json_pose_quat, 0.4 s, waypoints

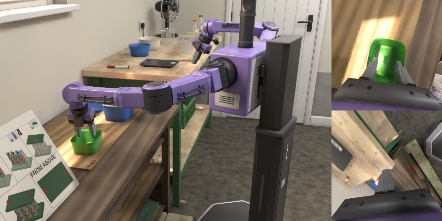R 436 -250 983, 41 9 -91, -90 20 -39, 0. L 492 514 827, 17 -33 -93, -89 -45 0, 48. Base. Camera -513 1414 1411, 53 -77 -35, -83 -56 -1
{"right": {"position": [0.436, -0.250, 0.983], "rotation": [0.192, -0.624, 0.751, -0.100], "gripper": 0.000}, "left": {"position": [0.492, 0.514, 0.827], "rotation": [0.099, 0.835, -0.516, 0.163], "gripper": 0.048}, "base": [0.000, 0.000, 0.000]}

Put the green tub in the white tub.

{"right": {"position": [0.437, -0.250, 0.983]}, "left": {"position": [0.493, 0.514, 0.802]}}
